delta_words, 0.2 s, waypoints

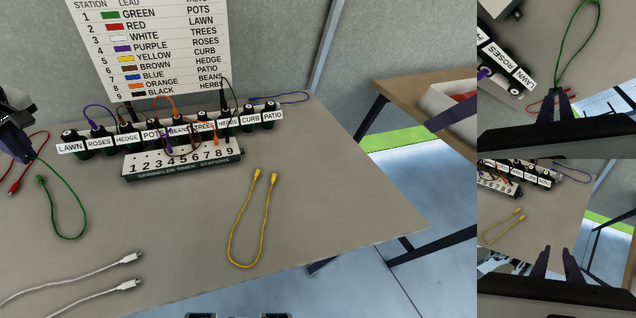R 368 222 278, -15 94 31, 90 0 43, 32. L -531 364 317, -39 92 8, -18 1 -98, 11. Base. Head 0 50. Camera 490, 0 76 64, 100 0 0

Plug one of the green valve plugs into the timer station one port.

R right 0 tipaway 1 ccw 1 L right 5 up 29 near 1 tipnear 1 ccw 13 tipright 7 close 11 E501500
